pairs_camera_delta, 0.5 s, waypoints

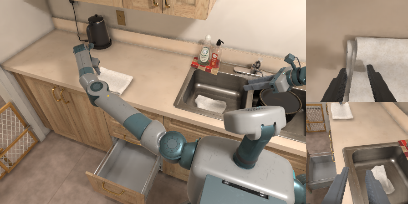R 426 -75 944, -56 9 82, 67 -54 51, 36. L -387 -199 1428, 4 32 95, 98 17 -11, 42. Camera 1834, -2 -70 -71

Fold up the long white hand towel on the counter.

R: position x=+0 y=+0 z=+0 | L: position x=+1 y=+12 z=+17 rotation rx=+0.3 ry=-0.1 rz=-0.1
